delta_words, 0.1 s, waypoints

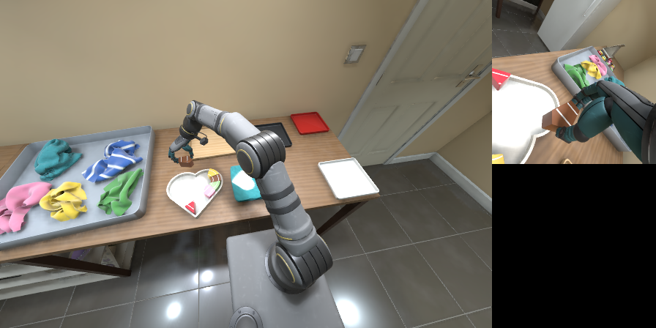R -255 517 432, 0 100 1, -94 0 -35, 42, tips 12 10 104, 17 66 105, 3 64 105. Base. Head -10 52. Camera 677, 0 79 62, 100 0 0

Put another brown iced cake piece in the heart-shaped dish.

R down 2 near 35 ccw 12 close 15t500506499i501496500m500498500 B500500500
